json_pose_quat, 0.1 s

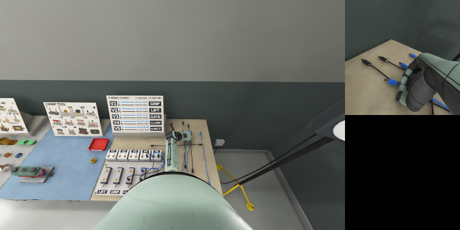R 650 -98 1, 37 6 -93, 16 -99 0, 0, tips 23 45 130, 25 63 132, 8 52 89, -13 49 80. Base. Head 0 49. Camera 108 0 903, 66 0 -75, 0 -100 0
{"arm": {"position": [0.650, -0.098, 0.001], "rotation": [0.016, -0.978, -0.080, -0.190], "gripper": 0.000, "thumb": [0.023, 0.045, 0.130], "index": [0.025, 0.063, 0.132], "middle": [0.008, 0.052, 0.089], "ring": [-0.013, 0.049, 0.080]}, "base": [0.000, 0.000, 0.000], "head": [0.001, 0.851]}

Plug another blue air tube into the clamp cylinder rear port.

{"arm": {"thumb": [0.023, 0.049, 0.127], "index": [0.026, 0.058, 0.129]}}
